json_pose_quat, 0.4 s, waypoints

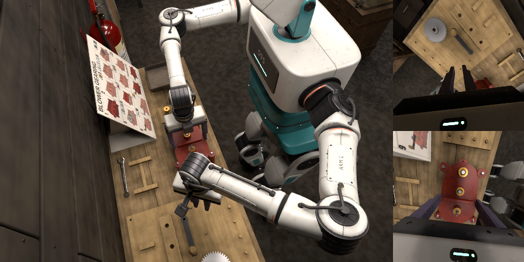R 407 30 917, -1 0 -100, -100 -2 1, 109. L 430 293 978, 0 1 -100, 83 -55 0, 24. Base. Camera 459 559 1824, -8 -52 -85, -96 27 -7
{"right": {"position": [0.407, 0.030, 0.917], "rotation": [0.001, 0.715, -0.699, -0.002], "gripper": 0.109}, "left": {"position": [0.430, 0.293, 0.978], "rotation": [0.003, -0.881, -0.474, -0.001], "gripper": 0.024}, "base": [0.000, 0.000, 0.000]}

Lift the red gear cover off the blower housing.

{"right": {"position": [0.406, 0.030, 0.913], "rotation": [0.001, 0.716, -0.699, -0.002], "gripper": 0.069}, "left": {"position": [0.430, 0.293, 0.979]}}
